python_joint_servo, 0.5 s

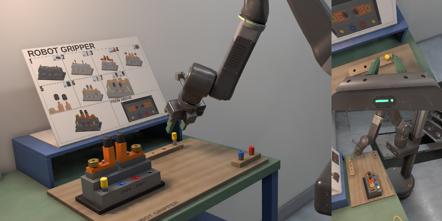R joints -6 44 109 -110 23 -41, 620 -2 949, 57 -31 -77, -48 -88 0, 40. Torso joints 515. Base. Camera -28 998 1308, 55 -80 -25, -83 -55 -6
arm.servo_j([-0.099, 0.774, 1.901, -1.924, 0.395, -0.710])
arm.gripper.move(0.040)
torso.move(0.515)
base.move(0.000, 0.000, 0.000)

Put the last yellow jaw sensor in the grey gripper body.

arm.servo_j([-0.076, 0.821, 1.877, -2.002, 0.394, -0.648])
